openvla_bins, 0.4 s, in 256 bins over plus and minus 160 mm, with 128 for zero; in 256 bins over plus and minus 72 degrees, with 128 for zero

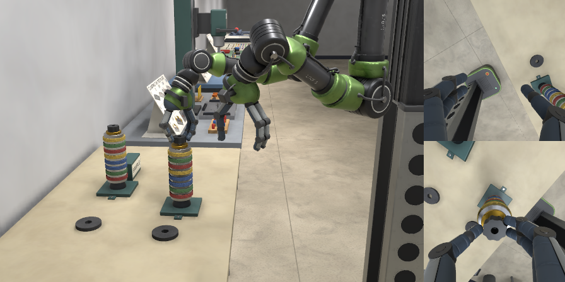R -101 -14 1384, 1 96 29, 83 -17 53, 36, tips 0 -28 145, 12 24 147, -12 26 147. L 66 -5 1044, 1 95 30, -79 -18 59, 90, tips 0 54 145, 12 -53 146, -12 -53 147. Base. Camera 631, -1 -96 -29

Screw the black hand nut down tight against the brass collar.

128 128 128 128 128 128 100 128 124 128 128 135 128 128 133 128 128 128 128 128 128 128 181 128 128 128 128 128 128 128 128 128 128 128 128
